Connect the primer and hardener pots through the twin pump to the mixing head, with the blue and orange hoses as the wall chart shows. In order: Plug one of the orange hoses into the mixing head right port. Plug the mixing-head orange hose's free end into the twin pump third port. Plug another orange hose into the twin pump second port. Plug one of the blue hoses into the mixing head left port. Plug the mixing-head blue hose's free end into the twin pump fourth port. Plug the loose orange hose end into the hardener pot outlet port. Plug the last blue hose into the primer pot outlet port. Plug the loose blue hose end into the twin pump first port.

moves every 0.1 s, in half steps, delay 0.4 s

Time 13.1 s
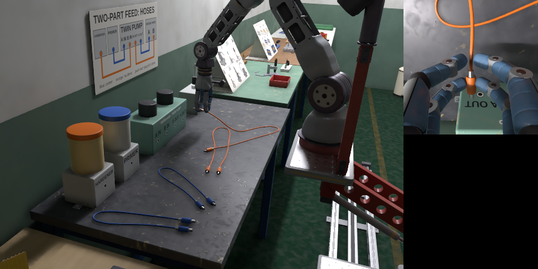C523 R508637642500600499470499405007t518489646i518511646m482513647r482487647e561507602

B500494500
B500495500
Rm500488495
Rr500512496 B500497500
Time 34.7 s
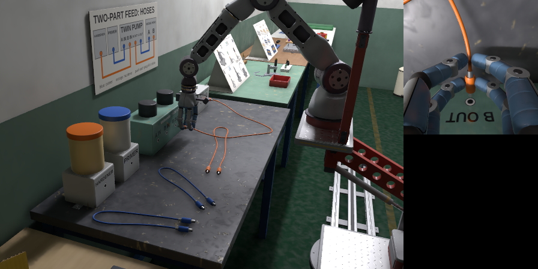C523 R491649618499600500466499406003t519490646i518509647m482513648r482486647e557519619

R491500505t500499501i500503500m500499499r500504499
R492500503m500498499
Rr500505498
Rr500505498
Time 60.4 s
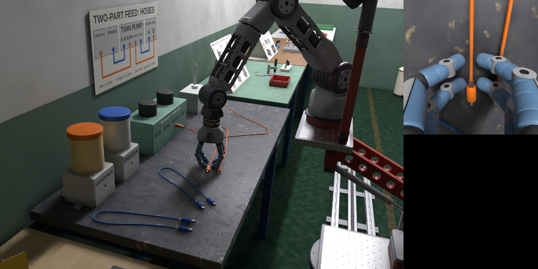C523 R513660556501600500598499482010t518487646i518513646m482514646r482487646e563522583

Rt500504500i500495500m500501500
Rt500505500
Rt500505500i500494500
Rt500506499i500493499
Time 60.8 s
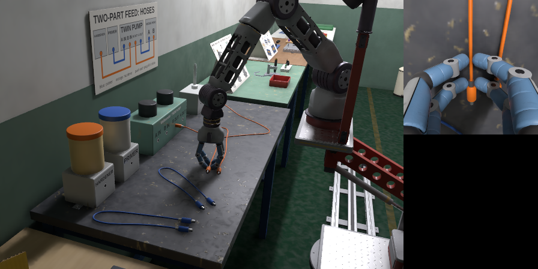C523 R513660556501600500598499482002t518492647i518510647m482512647r482487646e563522583

Rt500506497i500491496m500493497r500506498
Rt500517491i500477488m500479490r500520491
Rt500525485i500465478m500468482r500532482
Rt500528483i500462474m500466479r500534479
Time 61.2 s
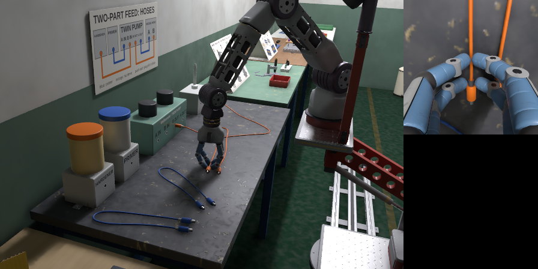C523 R513660556501600500598499482000t518493648i518509648m482513647r482487647e564522583

hold
Rr500532480
Rm500468480
hold
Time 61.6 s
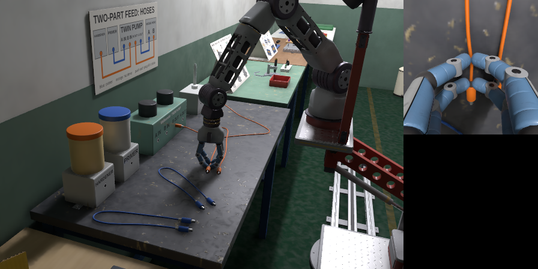C523 R513660556501600500598499482000t518495647i518507647m482509645r482491645e563522583

R500502500
R500500500
R500494500
R500490500t500523486i500468479m500471483r500528483
R499488502500502500500t500518490i500474484m500480489r500520489
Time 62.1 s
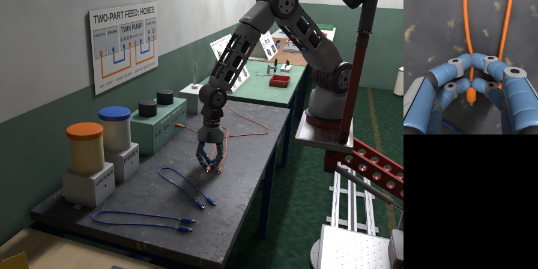C523 R513660556501600500598499482000t518496646i518506647m482508645r482492645e563522583

R498486504500508500500t500515492i500478488m500483492r500516492
R496484509500516500500t500512494i500482491m500487495r500512495
R493484515500524500500m500487494r500512494
R493488516500526500500
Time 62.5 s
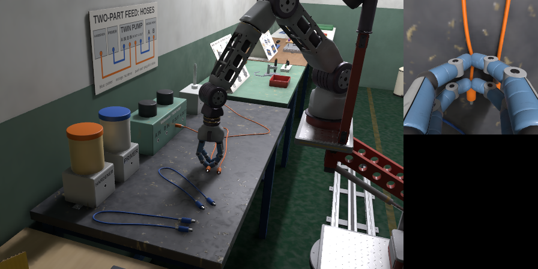C523 R513658556501600500598499481000t518496647i518507647m482507644r482493645e564521583

R495492511500520500500t501513493i500481490
R498496505500512500500r500513494
hold
hold
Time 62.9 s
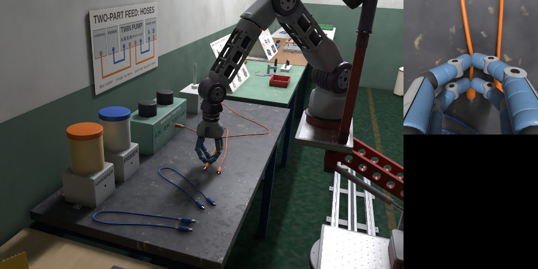C523 R512655559501600499594499465000t517495647i518507647m482506645r482493645e565519585

R498502499
R498504499
R500510500
R502514501
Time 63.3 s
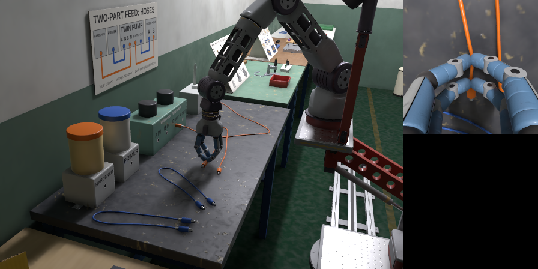C523 R512655559501600499593499462000t517495647i518507647m482506645r482493645e565519586

R502516501
R500514500
R500512500
R500508500
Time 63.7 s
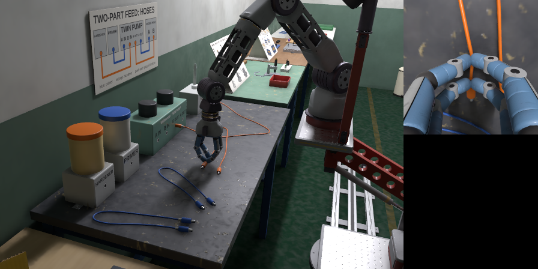C523 R512657559501600499593499462000t517495647i518507647m482506645r482493645e564520586

R500504500
Rt501515492i500479489m500485492r500515492
Rt501517491i500476486m500482490r500518490
Rt501520489i500473484m500479488r500522488
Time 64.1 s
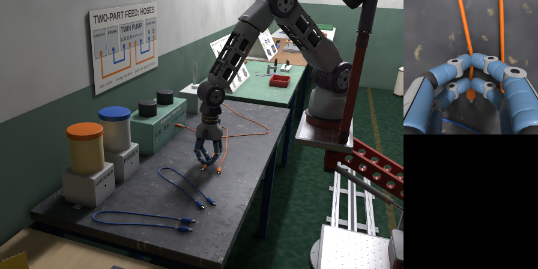C523 R512659559501600499593499462000t517495647i518507647m482506645r482493645e563521585

Ri500472483m500477487r500523487
Rt501513492i500480488m500484491r500516491
Rt501499497i500496496m500498498r500502498
Rt501490499i500508499m500508501r500492501
Rt501489500i500510500m500510502r500490502
Rt501490501i500512501m500512503r500489503
Rt500496501i500508501r500494502
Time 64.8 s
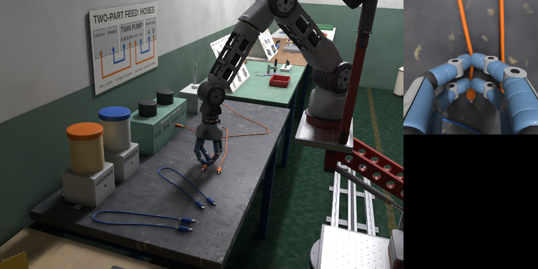C523 R512659559501600499593499462000t518493646i518506646m482507644r482493645e563521585

Ri500502500m500502500r500499500
Rt500501500i500499500
hold
Rm500499500
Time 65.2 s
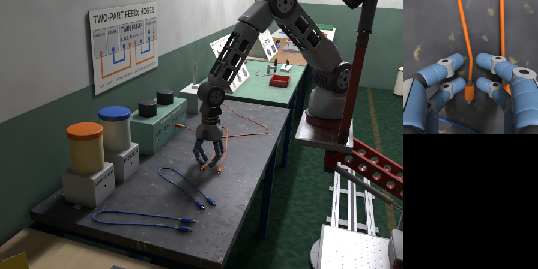C523 R512659559501600499593499462018t519483646i518517646m482517647r482483647e563521585

Rm500499500
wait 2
R500502500500502500500
R500504500500504500500
R500504500500508500500
R500504500500510500500
R500504500500508500500
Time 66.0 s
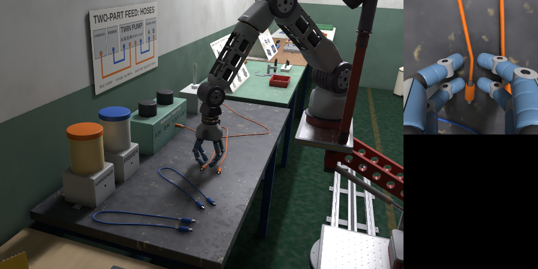C523 R512659559501600499593499462017t519484646i518516646m482516646r482484646e563521585

R500504500500506500500
hold
hold
Rt500501500i500499500m500499500r500501500
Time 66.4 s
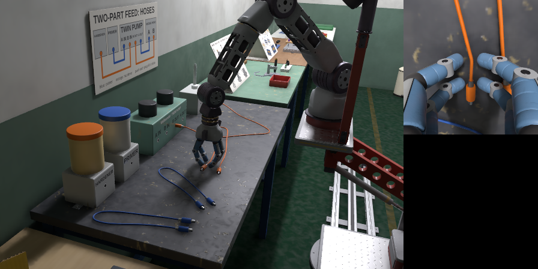C523 R512660559501600499590499457017t519484646i518516646m482516646r482484646e563522585

Rt500504500i500496500m500495500r500504500
hold
Rt500504500i500496500m500495500r500504500
Rt500504500i500496500m500495500r500504500
Rt500504500i500496500m500495500r500504500
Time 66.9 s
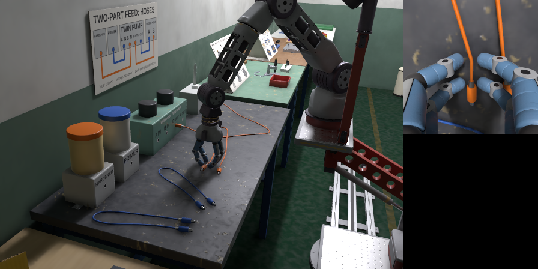C523 R512660559501600499590499456015t519485646i518515646m482515646r482485646e563522585

Rt500504500i500496500m500499500r500499500
Rt500504500i500496500m500501500r500499500
Rt500504500i500495500
Rt500505500i500495500
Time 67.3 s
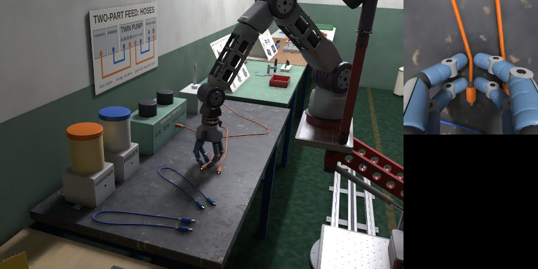C523 R512660559501600499590499456003t519491646i518510646m482511647r482488647e563522585

Rt500506500i500494500
Rt500506499i500493499
Rt500503498i500495498m500497499r500502499
Rt500508496i500489495m500491497r500508497
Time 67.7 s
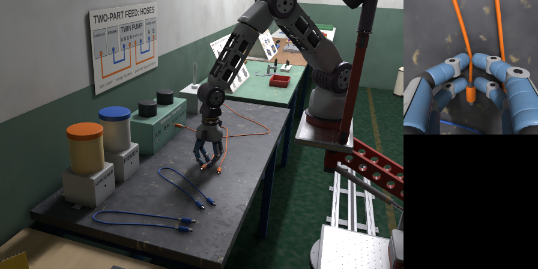C523 R512660559501600499590499456001t519492647i518509647m482512647r482487647e563522585

Rt500511495i500484493m500487495r500513496
Rt500513494i500482492m500486494r500514494
Rr500513495
hold
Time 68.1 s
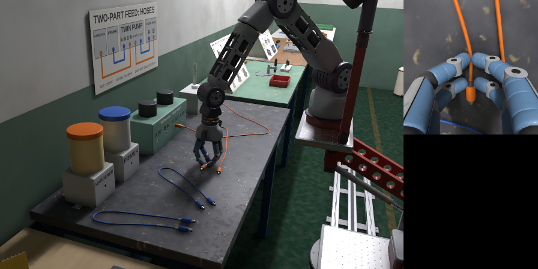C523 R512660559501600500590499456000t519493648i518509648m482510646r482488646e563522585

hold
R500502500
R500498500
R500494500
R500488500t499511495i500485493m500489495r500510496
R498484504500506500500t499508496i500489495m500493497r500506497
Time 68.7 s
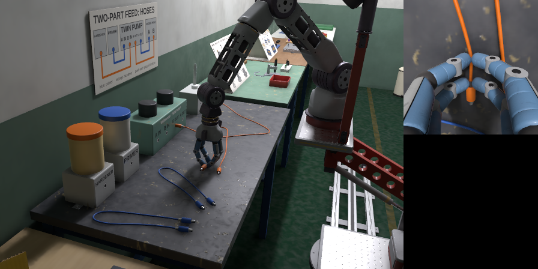C523 R512660559501600499590499456000t519493648i518509648m482509646r482490646e563522585

R497484507500512500500t500507497i500490496m500494498r500505498
R492484512500520500500
R491484516500524500500
R491488516500522500500
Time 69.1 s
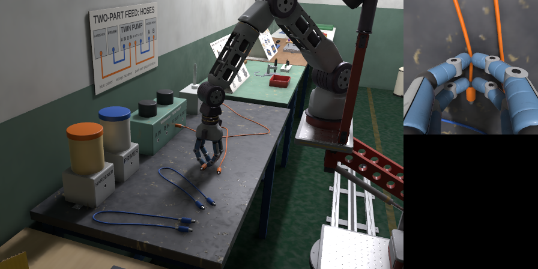C523 R512658559501600499589499454000t519493648i518509648m482509646r482490646e564520585

R493492510500518500500
hold
hold
hold
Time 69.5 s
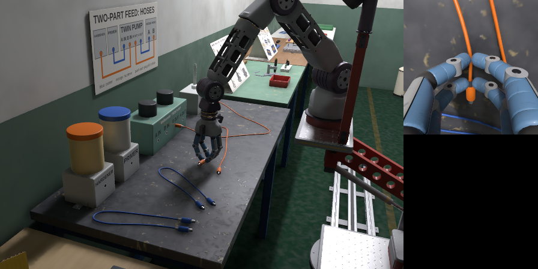C523 R510655562501600499582499443000t519493648i518509648m482509646r482489646e564519588

R498498504500504500500
R497498507500510500500
R493496515500518500500
R491494520500524500500
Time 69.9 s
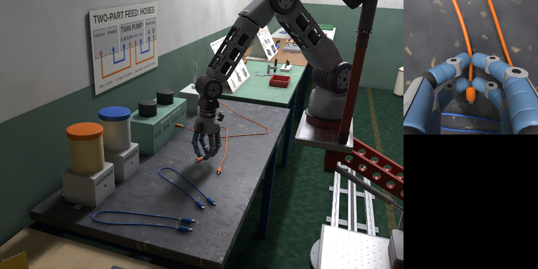C523 R510654563501600499579499438000t519493648i518509648m482509646r482489646e564518588

R488490527500530500500
R486490531500536500500
R485492533499538502500
R487492534499540502500
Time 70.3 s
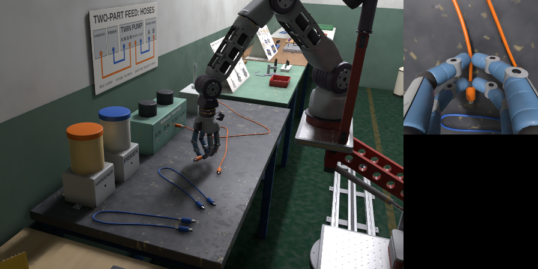C523 R509653565500600499571499430000t519493648i518509648m482509646r482489646e564518590

R487490534500540500500
R485490533500540500500
R484492532501538503500
R484492532501538503500
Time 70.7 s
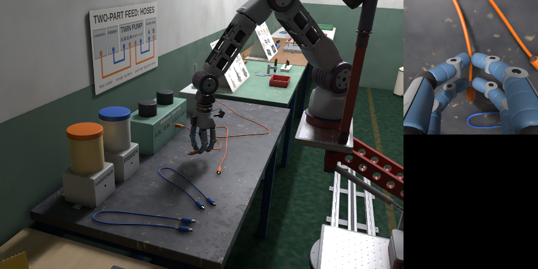C523 R505651573499600499547499412000t519493648i518509648m482509646r482489646e564517594

R484494532499538502500
R481496533499538502500
R480498535501538503500
R480500535501538503500
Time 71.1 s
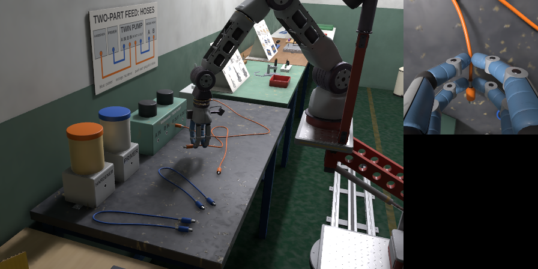C523 R502650579498600499521499402000t519493648i518509648m482509646r482489646e563516598

R480500535499540502500
R479500537499538502500
R477500531501534503500
R476500529501530503500
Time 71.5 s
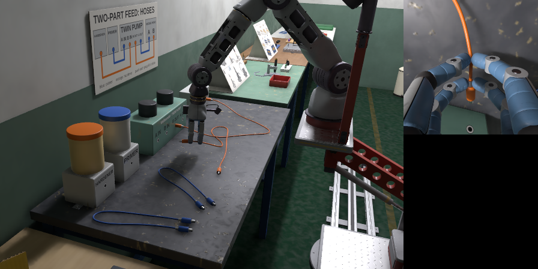C523 R498649586496600500494499400000t519493648i518509648m482509646r482489646e562516601

R476502524502522501500
R476502520500514500500
R475502513
R478500510
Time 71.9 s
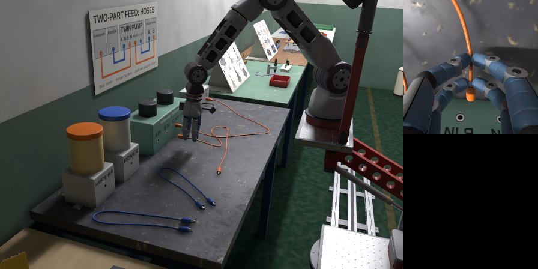C523 R494649592495600500473499404000t519493648i518509648m482509646r482489646e560517605

R484500506
R492500503
hold
hold
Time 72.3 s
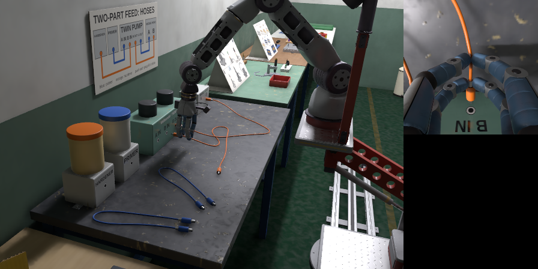C523 R489649595495600501467499406000t519493648i518509648m482509646r482489646e557520606

hold
R497500501
R495498502
R494498504
R491498505
R491500505
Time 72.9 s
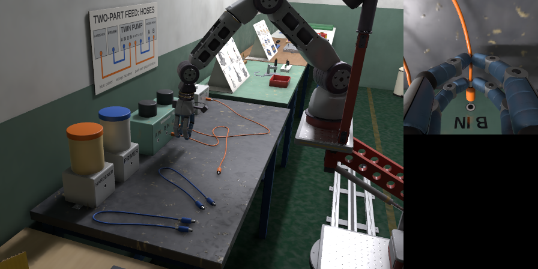C523 R488649596495600501467499405000t519493648i518509648m482509646r482489646e557520607

R492500503
R492500503
R492500503
R494500504
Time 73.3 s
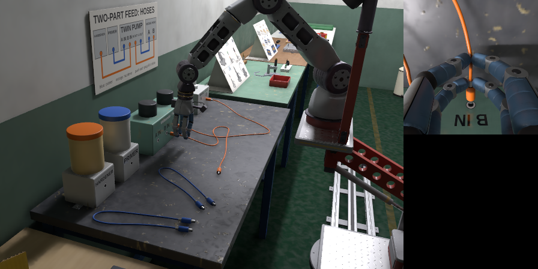C523 R486649597495600501467499406000t519493648i518509648m482509646r482489646e556521607

Rt500508497i500489496r500506498
R497500501t500509496i500488495m500492497r500508497
Rt500510496i500486494m500491496r500509497
Rt500511495i500485493m500489495r500510496
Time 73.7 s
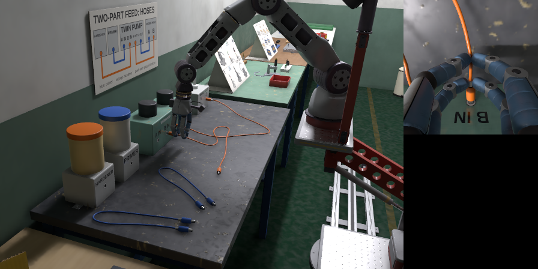C523 R485649597495600501467499406000t519493648i518509648m482509646r482489646e556522607

Rt500512495i500484493m500488495r500512496
Rt500512494i500482492m500487494r500513494
R496500500
hold
R493500501
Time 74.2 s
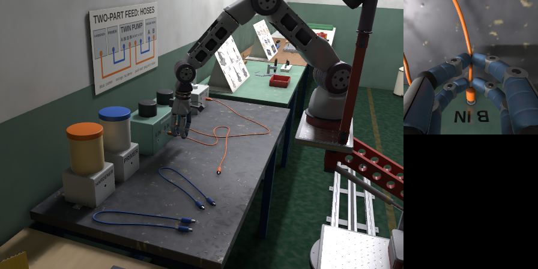C523 R485649597495600501467499406000t519493648i518509648m482509646r482490646e556522607

R492500503
R489500504
R488498503
R485498504
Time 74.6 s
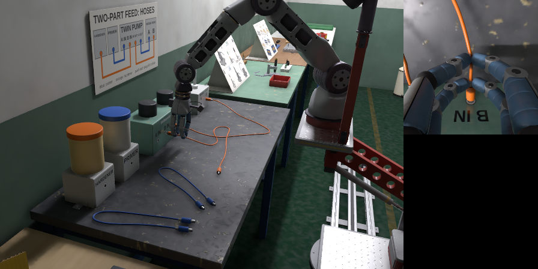C523 R484649597495600501467499406000t519493648i518509648m482509646r482490646e555522607

R485498504
R485500504
hold
R490498502r500512495
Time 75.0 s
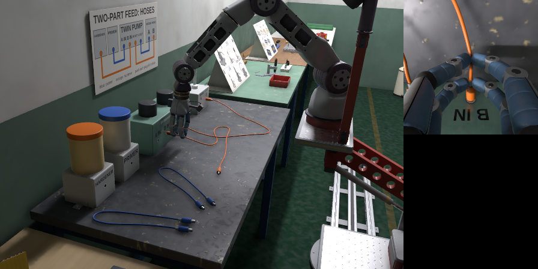C523 R483649598496600501467499406000t519493648i518509648m482509646r482490646e555523608

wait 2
R493500501
R496500500
R498500499
R501500498
hold
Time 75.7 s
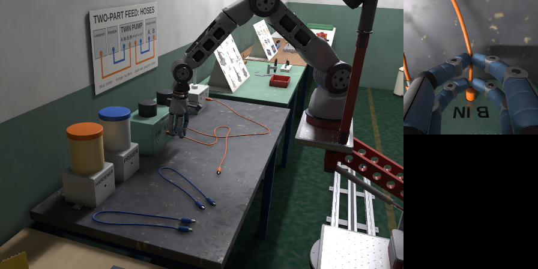C523 R483649598496600501467499406000t519493648i518509648m482509646r482490646e554523608

R500500500
Rt500510496i500487494m500491496r500508497
Rt500507497i500490496m500495498r500505498
hold
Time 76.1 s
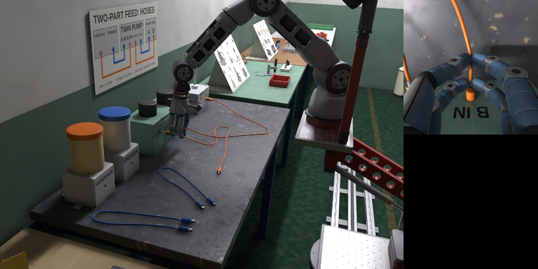C523 R483649598495600501467499406000t519493648i518509648m482509646r482490646e555523608

Rt500503498i500494497m500498499r500502499
Rt500496499i500501498m500503500r500498500
Rt500492499i500506499m500506500r500495500
Rt500491499i500507499m500507500r500495500
Ri500507500r500495501
Rt500497500i500503500m500503500r500498500
hold
Rt500501500
Rt500501500
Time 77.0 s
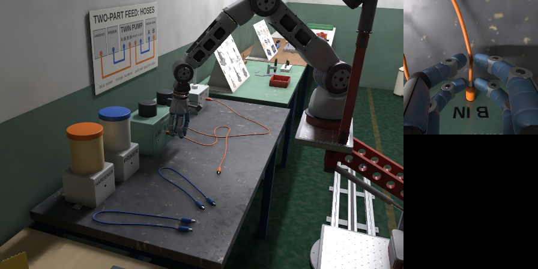C523 R483649598495600501467499406015t519484646i518515646m482515646r482485646e555522608

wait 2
R502496501
R503490499
R503482497499500497500
R504476495
R504470491500496496500
R506472483500488496500
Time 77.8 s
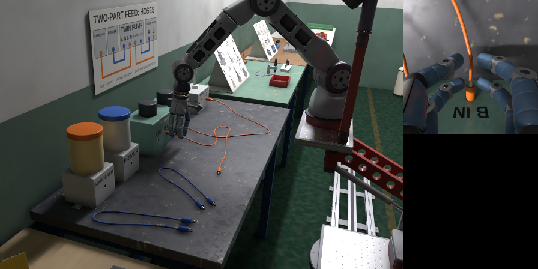C523 R483649598495600501467499406016t519484647i518516647m482516646r482484646e555522608

R506480472499480497500
R507488464499472497500
R507496455500466500500
R507500450500462500500
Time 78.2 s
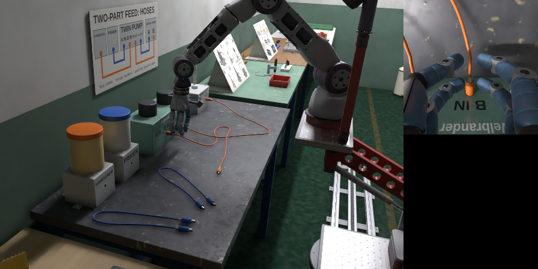C523 R484643596497600500469500405016t519484647i518516647m482516646r482484646e557520607

R508502449500462500500
R508502449500462500500
R508502447500460500500
R508502447498460499500
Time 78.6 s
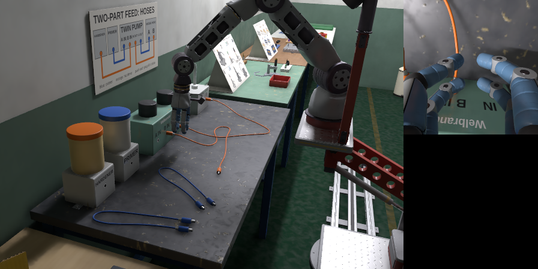C523 R486641587498600500493500400016t519484647i518516647m482516646r482484646e559519603

R508502447499460497500
R508502449501462498500
R508502449500462500500
R506500448500460500500
